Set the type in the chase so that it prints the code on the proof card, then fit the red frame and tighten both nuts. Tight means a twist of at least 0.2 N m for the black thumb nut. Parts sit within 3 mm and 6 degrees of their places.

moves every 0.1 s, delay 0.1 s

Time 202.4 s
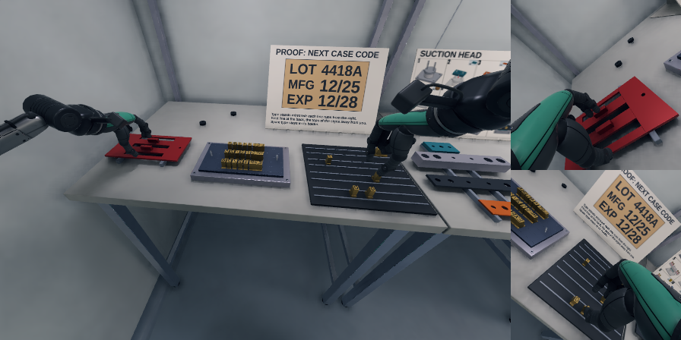C541 R562559322500600500495500600016t515525624i515568626m507544574r490540566l479539560e624535242 L411579367503597524490524403062t515491625i524415625m506415625r490460566l478461560e381546252

L500513498
L500515499
L500512500
L500507499
hold
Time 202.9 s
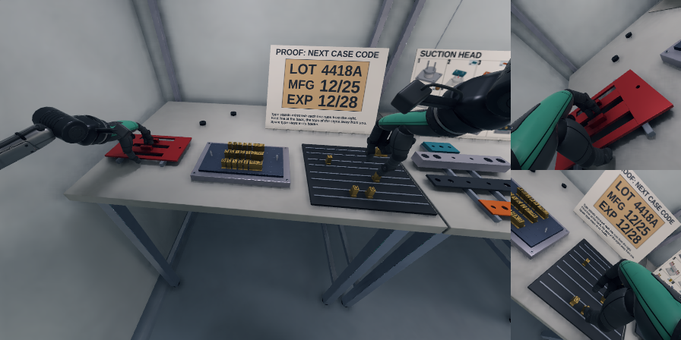C541 R562559322500600500495500600016t515525624i515568626m507544574r490540566l479539560e624535242 L411585366503597524491524403062t515491625i524415625m506415625r490460566l478461560e381547251

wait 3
Lt500498500i500503500m500503500
Lt500495500i500505500m500505500
Li500505500m500505500
Lt500496500i500505500m500505500
Lt500496500i500505500m500505500
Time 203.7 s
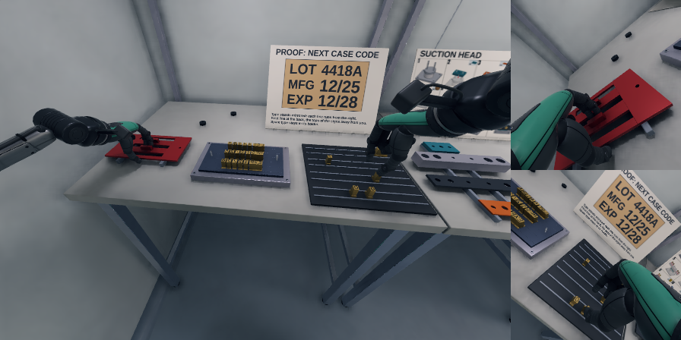C541 R562559322500600500495500600016t515525624i515568626m507544574r490540566l479539560e624535242 L411585366502597524491524403053t515487625i524420625m506420625r490460566l478461560e381547251

Lt500496500i500505500m500505500
Lt500501500i500501500m500501500
Lt500493499i500503500m500503499r500500499l501500499
Lt501484498i499507499m500507498r500500497l501500497
Lt501478496i499511498m500510497
Lm500510497r500500497l501500497
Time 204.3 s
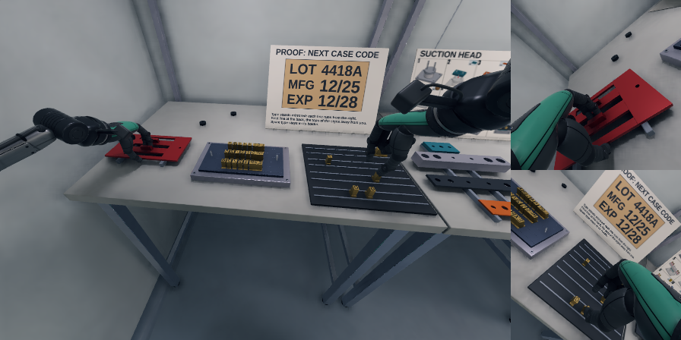C541 R562559322500600500495500600016t515525624i515568626m507544574r490540566l479539560e624535242 L411585366502597524491524403046t515484624i524423625m506423625r490460563l479461557e381547251

Lt502478496i499512498m500512497r500500497l501500498
Ll500500498
L500496500i499512498r500500497l500500498
L500493501l500500498
L500489500r500499497l500499498
L501486499
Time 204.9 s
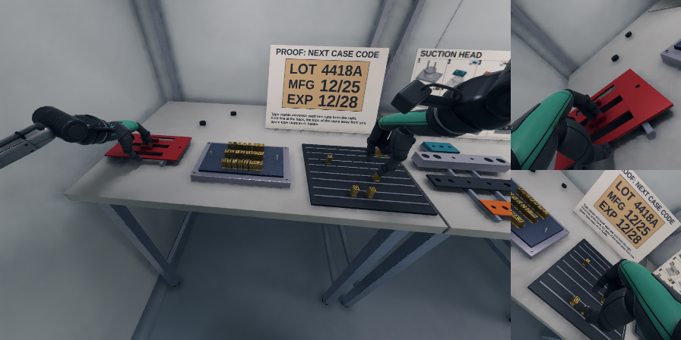C541 R562559322500600500495500600016t515525624i515568626m507544574r490540566l479539560e625535242 L411584366502597523491523403045t515484625i524424625m506424625r491460559l479460553e381547251

L501485498
L501486499r499499498l500499498e498493499
L500490500501500500500
hold
Lr500498499l500499499
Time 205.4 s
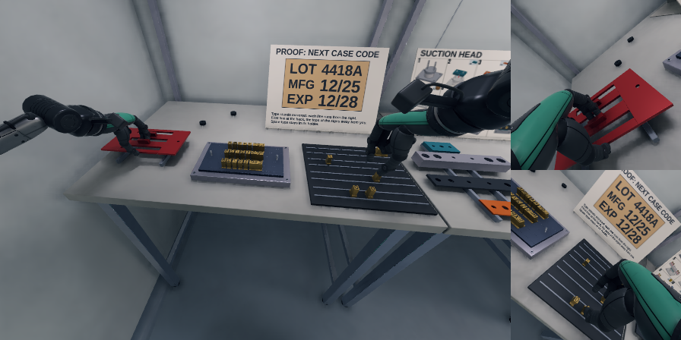C542 R562559322500600500495500600016t515525624i515568626m507544574r490540566l479539560e625535242 L411579366502597523491524403045t515484625i524424625m506424625r490458556l478459551e380545251

L500498499
hold
hold
L500497499
L500497499501500500500
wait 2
L501494499
L502489498
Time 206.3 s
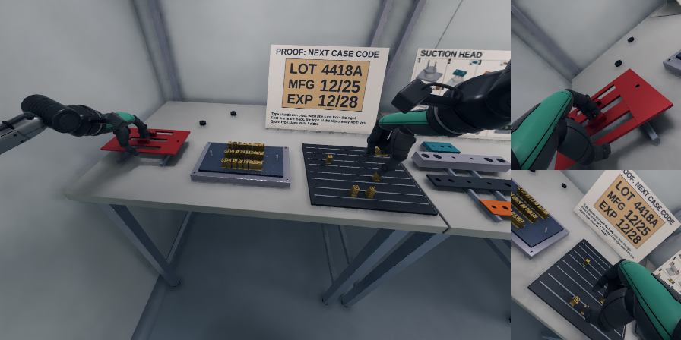C542 R562559322500600500495500600016t515525624i515568626m507544574r490540566l479539560e625535242 L411578366502597524491524403045t515484625i524424625m506424625r490457555l478458550e380544251

L505482497
L511481495
L522483494
L532488493
L542493490
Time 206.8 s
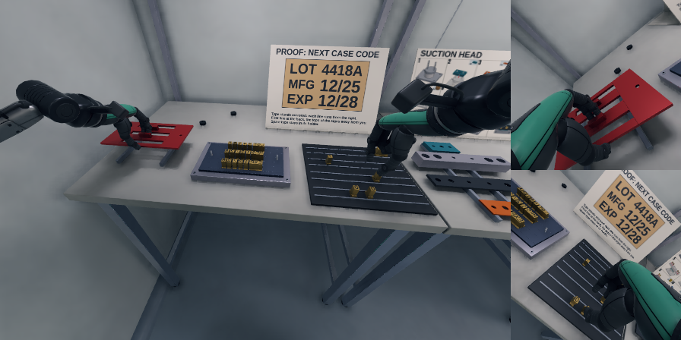C541 R562559322500600500495500600016t515525624i515568626m507544574r490540566l479539560e625535242 L419571364502597524491524403045t515484625i524424625m506424625r490457555l478458550e381543252

L548497488500500500500
L553500486
L555500487e512503517
L554499487e515502520
L552497488500500500500e517503521
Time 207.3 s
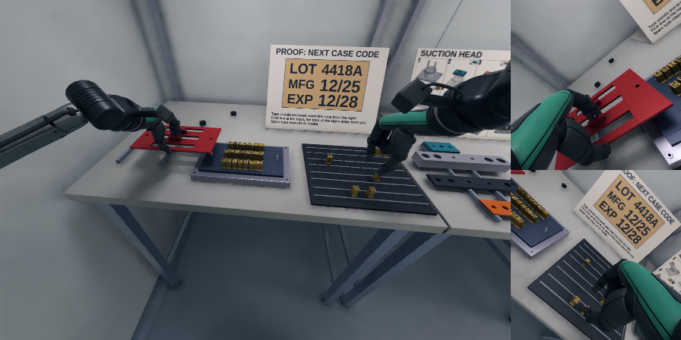C542 R562559322500600500495500600016t515525624i515568626m507544574r490540566l479539560e625535242 L445571358502597523491523403045t516484625i524424625m506424625r490457555l478458550e386545259

L553498488e521505523
L556499488e525505525
L557500487e527505525
L555500486e529504525
L548498487e528503522
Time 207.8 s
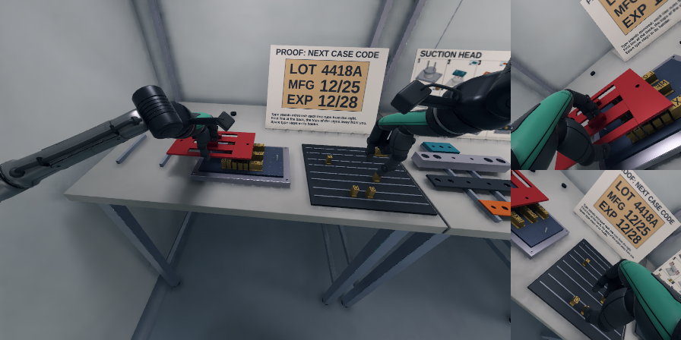C541 R562559322500600500495500600016t515525624i515568626m507544574r490540566l479539560e624535242 L473572352502597523491523403045t516484625i524424625m506424625r490457555l478458550e398548272

L541498489e526502518
L532500491e521502513
L524503493
L514505496
L507505498
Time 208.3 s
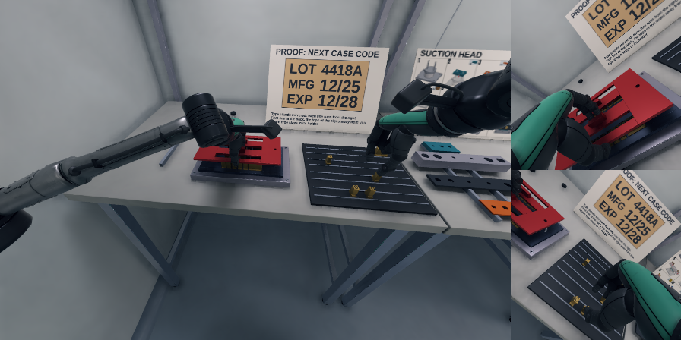C541 R562559322500600500495500600016t515525624i515568626m507544574r490540566l479539560e624535242 L488573348502597523491523403045t516484625i524424625m506424625r490457555l478458550e408549278

L502503499
hold
hold
L500498501
L500498503500501500500
L501498503
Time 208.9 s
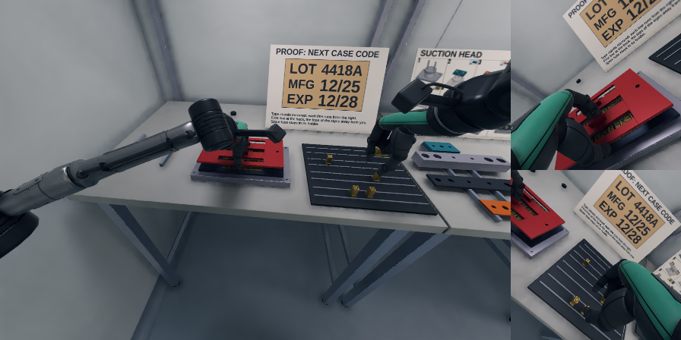C541 R562559322500600500495500600016t515525624i515568626m507544574r490540566l479539560e624535242 L489575348502597523491523403045t516484625i524424625m506424625r490457555l478458550e409550278

hold
hold
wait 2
L499499498502499500500
hold
L500500498
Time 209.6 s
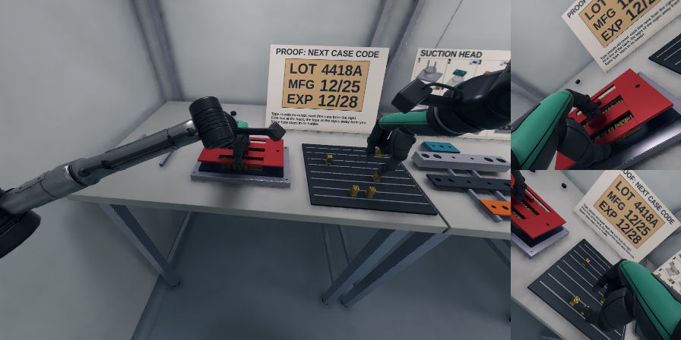C542 R562559322500600500495500600016t515525624i515568626m507544574r490540566l479539560e624535242 L489575348502597523491523403045t516484625i524424625m506424625r490457555l478458550e409550278

L500501499
L501503500
L500503500
L500503500
L500503500
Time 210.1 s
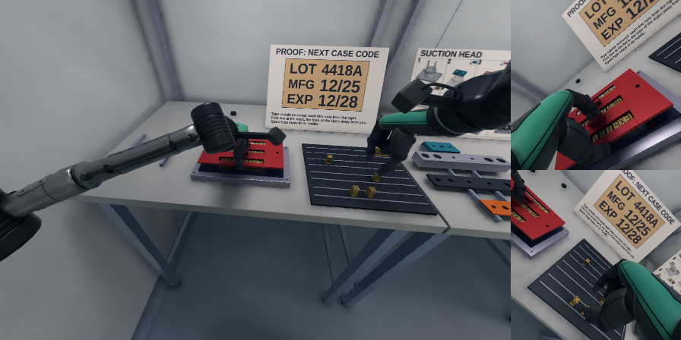C542 R562559322500600500495500600016t515525624i515568626m507544574r490540566l479539560e624535242 L489577348502597523491523403045t516484625i524424625m506424625r490457555l478458550e409551278

L500503499
L500502499
L499500499
hold
hold
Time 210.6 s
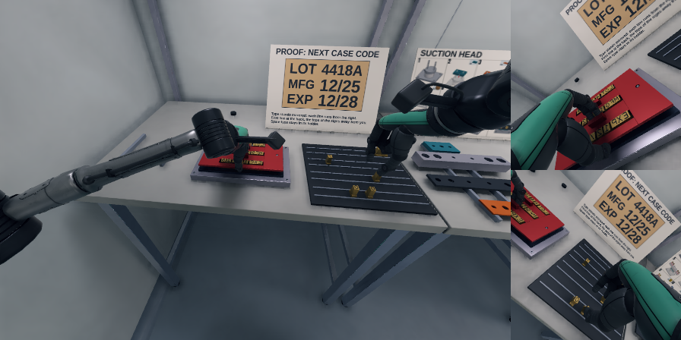C542 R562559322500600500495500600016t515525624i515568626m507544574r490540566l479539560e624535242 L489578349502597523491523403045t516484625i524424625m506424625r490457555l478458550e409552278

hold
L501500498500500500500
L501502498
L501503498499500500500
L501502499499500500500
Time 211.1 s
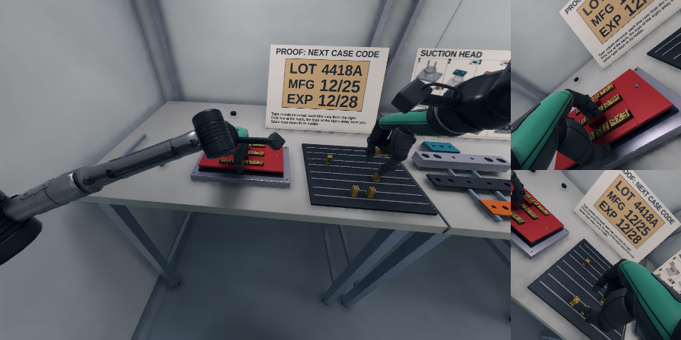C542 R562559322500600500495500600016t515525624i515568626m507544574r490540566l479539560e624535242 L489579348502597523491523403045t516484625i524424625m506424625r490457555l478458550e409552278

L501502499499500500500
L501502500
L500503500
L500504500
hold
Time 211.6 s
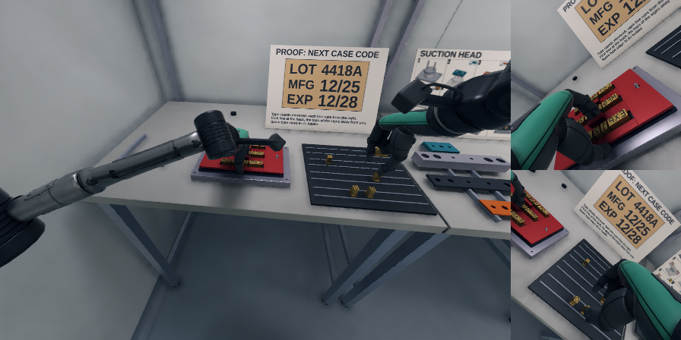C541 R562559322500600500495500600016t515525624i515568626m507544574r490540566l479539560e624535242 L490580349502598522491522403045t515484625i524424625m506425625r490457555l478458550e409553278

hold
hold
L500503500498500500500t501486498i500506499m499506499
L499501500t500498500i500501500m500501500
L499498500t500501500i500499500m500499500
L499493499t500502500i500498500m500498500
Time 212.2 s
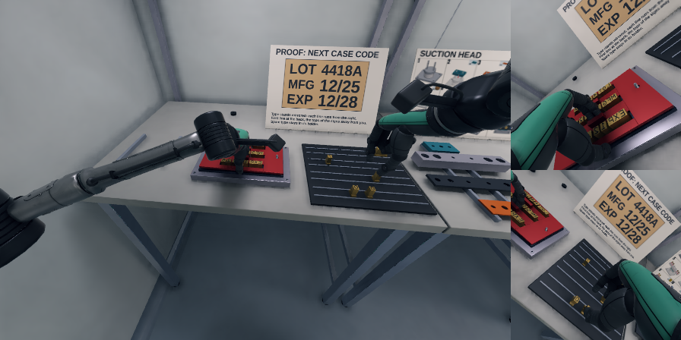C541 R562559322500600500495500600016t515525624i515568626m507544574r490540566l479539560e624535242 L489580348502598521491522403046t515485625i524424625m506424625r490457555l478458550e409553278

L500483499t500503500i500497500m500498500
L497475499t500503500i500497500m500497500e499486503
L485472503i500497500m500497500r500501502l500501501
L470474509r500502506l500501504
L458484513r500502504l501502507
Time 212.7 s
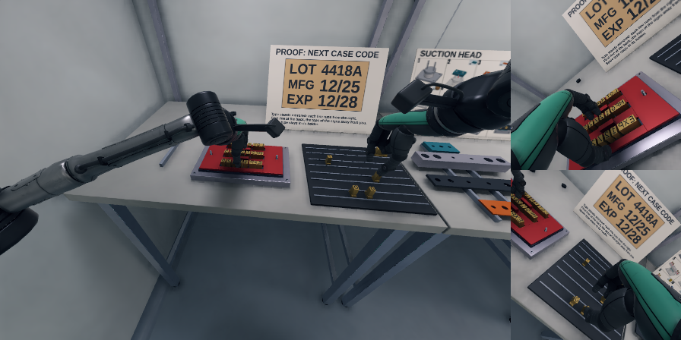C541 R562559322500600500495500600016t515525624i515568626m507544574r490540566l479539560e624535242 L485570349502598521491521403053t515488625i524420625m506420625r490457557l478459551e406547277

L451493514t500499500m500499500r500502507
L448498514l500500502
L448496514r500501505l500500502e473494479
L447495514r500500502e475492479
L446496514
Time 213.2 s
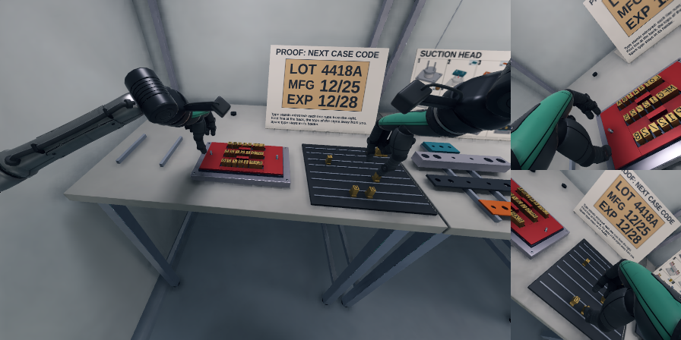C541 R562559322500600500495500600016t515525624i515568626m507544574r490540566l479539560e624535242 L461567356502598521491521403053t515487625i524420625m506419625r490460565l478460558e392545267

L446498515
L446498515l500501501
L447498516
L447498515
L449498515l501500500
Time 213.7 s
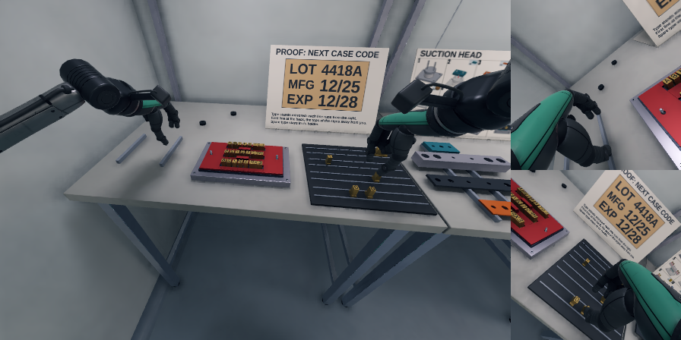C541 R562559322500600500495500600016t515525624i515568626m507544574r490540566l479539560e624535242 L433566364502598520491521403053t515487625i524420625m506419625r490460566l478461559e385544259

L453496514e495494494
L460496513
L467496510
L475499507
L482499505
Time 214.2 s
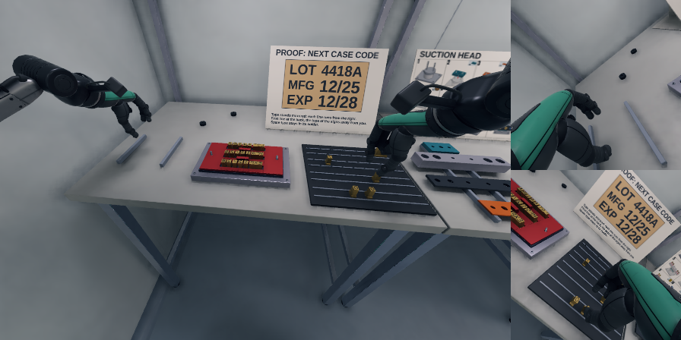C541 R562559322500600500495500600016t515525624i515568626m507544574r490540566l479539560e624535242 L412564370502598520491521403053t515487625i524420625m506419625r490460566l479461559e384542258

L491500502
hold
hold
L500499500
hold
B504501496
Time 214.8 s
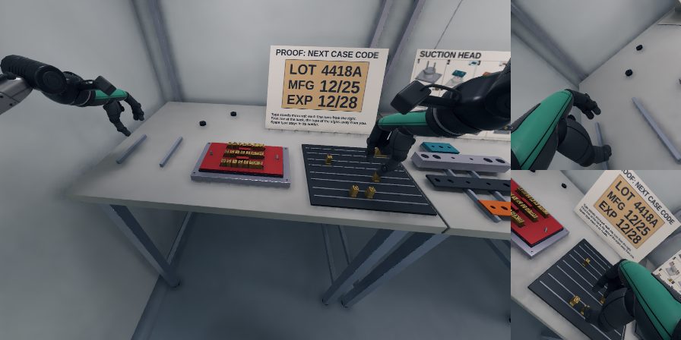C541 R562559322500600500495500600016t515525624i515568626m507544574r490540566l479539560e624535242 L408564371502598521491521403053t515487625i524420625m506419625r490460566l479461559e384542258

B510503489
B518505480
B524506472
B530508466
B534509461
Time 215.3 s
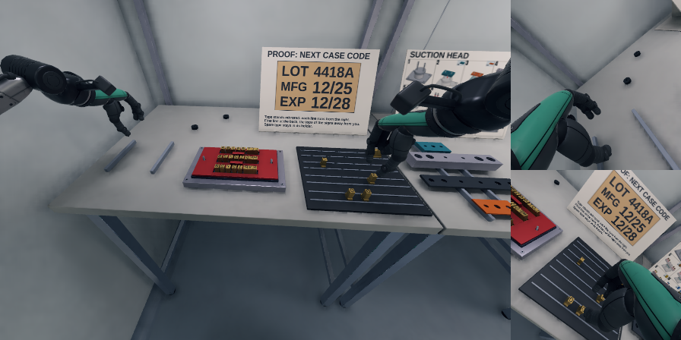C541 R562559322500600500495500600016t515525624i515568626m507544574r490540566l479539560e624535242 L408564371502598521491521403053t515487625i524420625m506419625r490460566l479461559e384542261

B538510458
B539510457
B539510457
B536509459
B533508463
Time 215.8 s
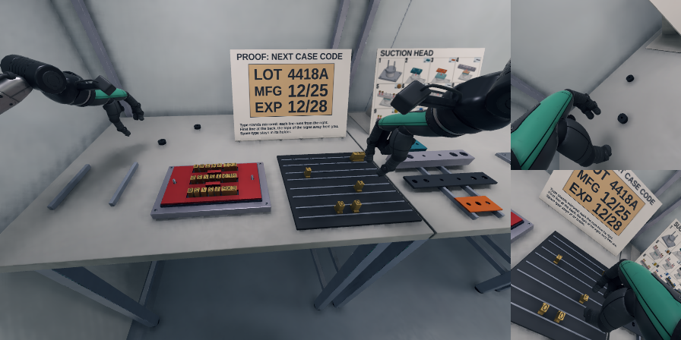C541 R562559322500600500495500600016t515525624i515568626m507544574r490540566l479539560e625535242 L409565371502598521491521403053t515487625i524420625m506419625r490460566l479461559e385542261

B528507469
B522506476
B514504484
B507502492
hold
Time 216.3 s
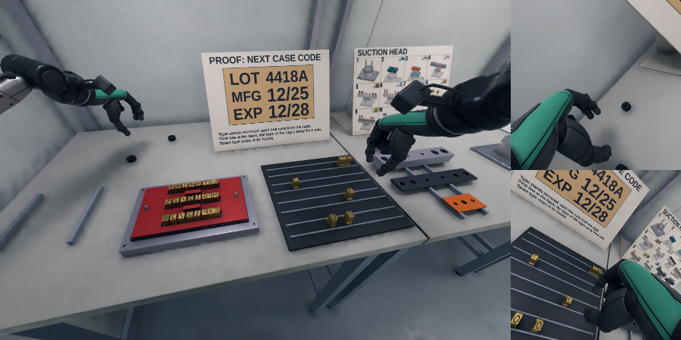C542 R562559322500600500495500600016t515525624i515568626m507544574r490540566l479539560e625535242 L409565371502598520491520403053t515487625i524420625m506419625r490460566l479461559e384542258

hold
hold
hold
hold
Lt500502500i499496501m500503499
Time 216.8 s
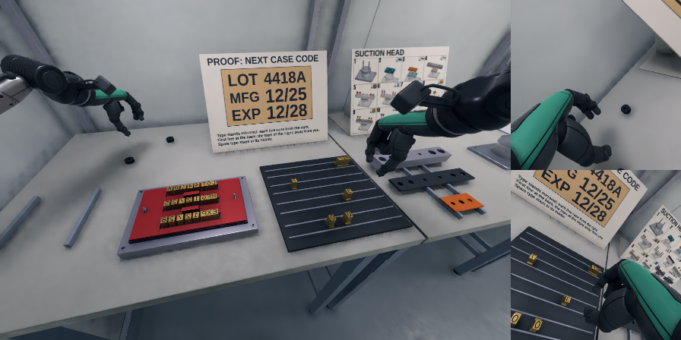C541 R562559322500600500495500600016t515525624i515568626m507544574r490540566l479539560e625535242 L408565371502598521491521403053t515487625i524420625m506419625r490460566l479461559e384542258

Lt500509501i497489502m499520490
Lt500518500i495484500m499533471
Lt500521498i494481497m500529461
Lt500516498i494486497m501516463
hold
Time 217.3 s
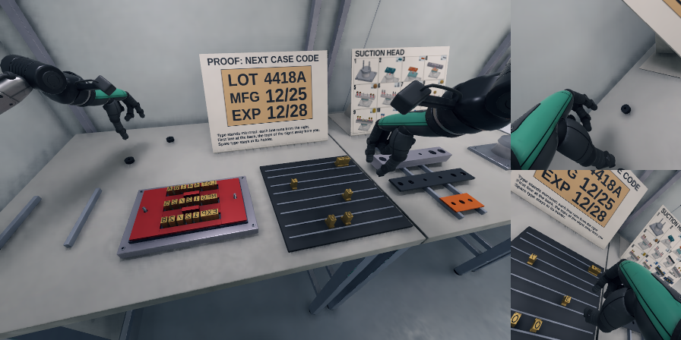C541 R562559322500600500495500600016t515525624i515568626m507544574r490540566l479539560e624535242 L408564371502598521491521403065t515506624i518399625m506454590r490460566l479461559e384542258

hold
Lm500501496
Lt500493502i500502501
L504501504t500487502i500507502m500500499
L508503510t500484501i500511501
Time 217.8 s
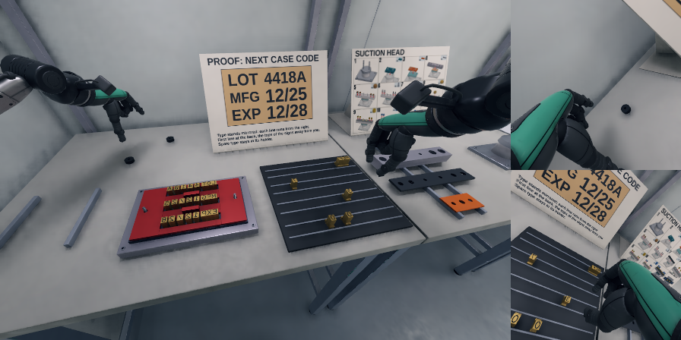C541 R562559322500600500495500600016t515525624i515568626m507544574r490540566l479539560e624535242 L408564371502598521491521403068t515509624i515396624m506457574r490460566l479461559e385542259

L513506518497496500500i500512501
L515509525494492500500t500491500i500511500
L520513533492488500500t500489500i500512500
L521517537491486500500t500487500i500511500
L520521532491486500500i500511500
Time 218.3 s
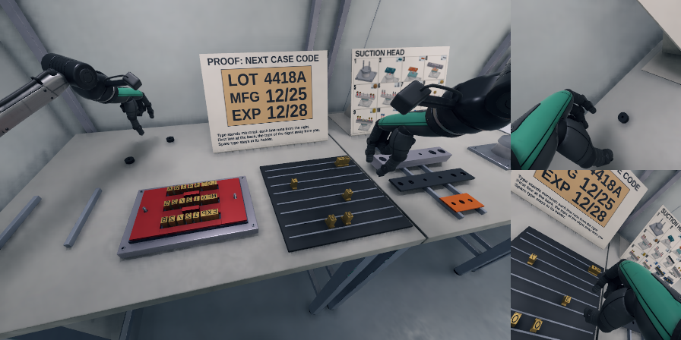C541 R562559322500600500495500600016t515525624i515568626m507544574r490540566l479539560e625535242 L416569383501599512503512401038t515489625i515415626m506456575r490460566l479461559e400541275

L516525523492487500500t500497500i500503500m500500499
L510524513494490501500t500502500i500501500m500500499
L505521507496493501500t500502500i500502500m501500500
L501515503t500492499i500511499m500500499r500500499l500500499
L501512501500498500500t500499500i500502500m500500501r500500501l500500501
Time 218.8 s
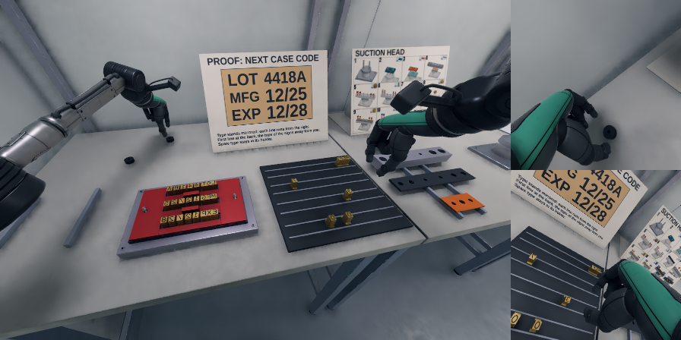C541 R562559322500600500495500600016t515525624i515568626m507544574r490540566l479539560e624535242 L422581392500600500520500402030t515484625i515423626m506456574r490460566l479461559e416540284

Lt500495499i500504499m499500500r500500501l500500501
Lt500502500i500497500m500500501
hold
hold
hold
hold
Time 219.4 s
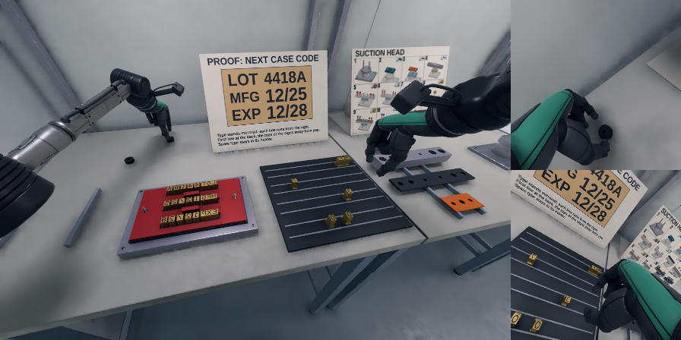C541 R562559322500600500495500600016t515525624i515568626m507544574r490540566l479539560e624535242 L422583392500600500521500402026t515481624i515425625m506456574r490460566l479461560e416541284

L500501500
hold
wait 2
L499506501
L499512502
L499513501
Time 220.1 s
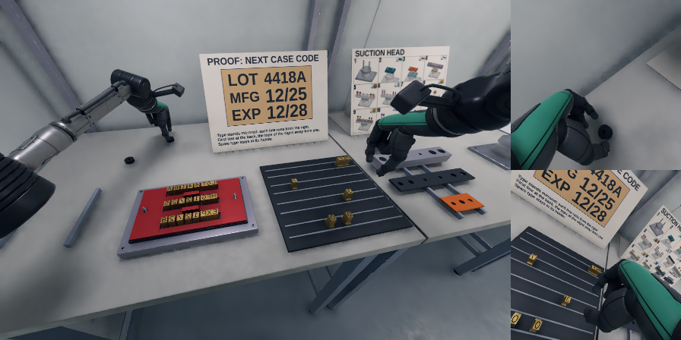C541 R562559322500600500495500600016t515525624i515568626m507544574r490540566l479539560e624535242 L422585392500600500521500402026t515481624i515425625m506456574r490460566l479461560e417542284

L500509501
hold
hold
L500500499
hold
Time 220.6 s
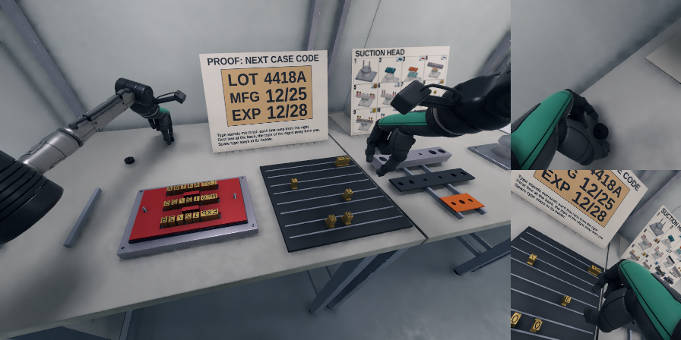C541 R562559322500600500495500600016t515525624i515568626m507544574r490540566l479539560e624535242 L422588393500600500521500402026t515481624i515425625m506456574r490460566l479461560e417543284

hold
L500499500t500497500i500502500
Lt500495500i500504500
Lt500495500i500504500
Lt500496500i500504500
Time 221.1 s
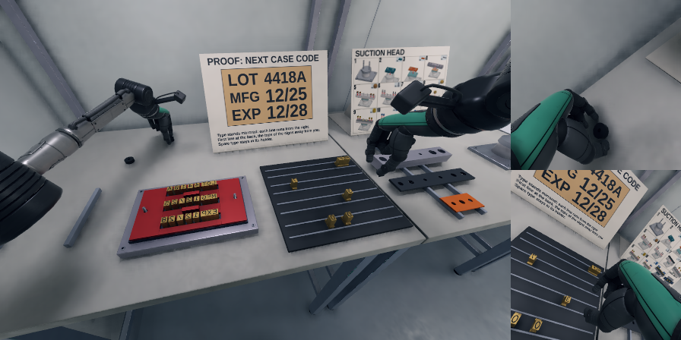C541 R562559322500600500495500600016t515525624i515568626m507544574r490540566l479539560e624535242 L422588392500600500521500402020t515477624i515428625m506456574r490460566l479461560e417543284

Lt500496500i500504500
Li500504500
Lt500496500i500504500
Lt500496500i500504500
Lt500496500i500504500
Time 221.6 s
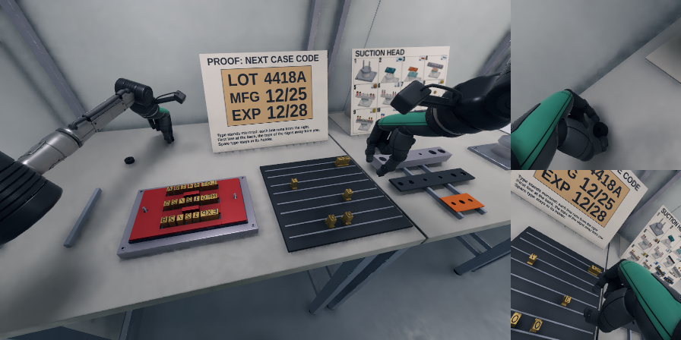C541 R562559322500600500495500600016t515525624i515568626m507544574r490540566l479539560e624535242 L422588392500600500521500402013t515472624i516433625m506456574r490460566l479461560e417543284

Lt500501500i500504500
Lt500496499i500504499r500500499l500500499
Lt500489497i501510497m500500497r500500497l500500498
Lt501482495i502515495l501500497
Lm500500497r500500497
Lt502483495i503516495m500500497r500500497l501499497
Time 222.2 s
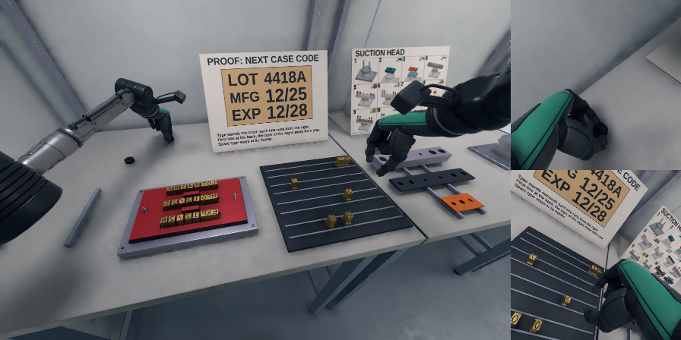C541 R562559322500600500495500600016t515525624i515568626m507544574r490540566l479539560e624535242 L422588392500600500521500402010t515471624i515436625m506456572r490460564l479461557e417543284

Li502516495m500500497r500500497
Li502516495m500500497r500500497l500500498
Lm500500497r500500497l500500498
hold
L500498500t501483495m500500497r500499497l500499498
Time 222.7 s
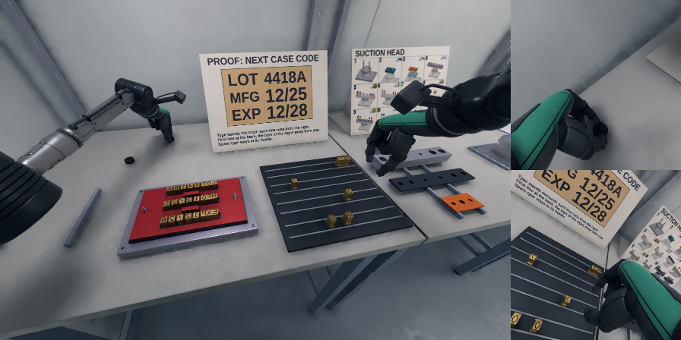C541 R562559322500600500495500600016t515525624i515568626m507544574r490540566l479539560e624535242 L422588392500600500521500402010t516470624i515436625m507456567r490460559l479460554e417543284

L500493500
L500486500m500500497l500499498
L500476499m500499498r499499499
L502468497
L511465489e485488495
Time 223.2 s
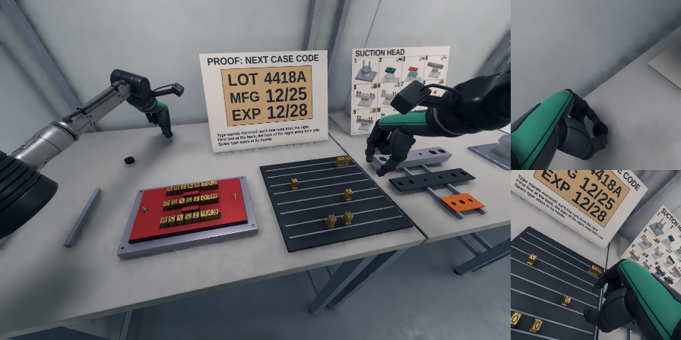C541 R562559322500600500495500600016t515525624i515568626m507544574r490540566l479539560e624535242 L422580392500600500521500402010t515470624i515436625m507455563r490459557l478459551e417540284

L521468478m500500499r500498499l500499499
L530479466
L535490458
L537498456
L536499458
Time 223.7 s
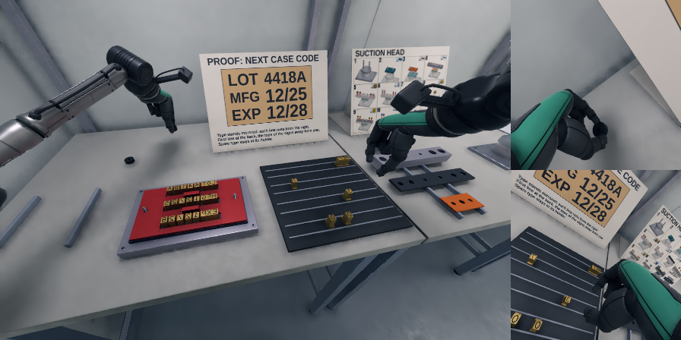C541 R562559322500600500495500600016t515525624i515568626m507544574r490540566l479539560e625535242 L437570376500600501521501402010t515470624i515436625m507455562r490457556l478458550e403541277

L537499459e489503492
L538499460e493501494
L538500459e496501497
L537500458
L537499457
